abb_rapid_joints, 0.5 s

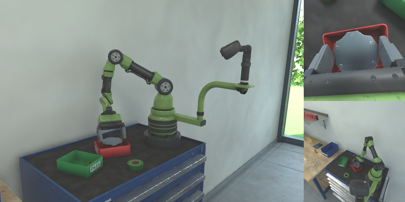R joints 37 54 121 59 44 -3, 256 -66 67, 25 54 -81, 91 -42 0, 89. Camera 908 743 451, -73 -65 -21, -67 74 2
MoveAbsJ [37.3,53.7,120.7,59.1,44.0,-2.5], vmax, fine, tool0;
g_MoveTo 89.2;

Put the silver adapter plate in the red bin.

MoveAbsJ [37.5,62.8,116.8,65.9,42.2,-10.1], vmax, fine, tool0;
g_MoveTo 79.2;
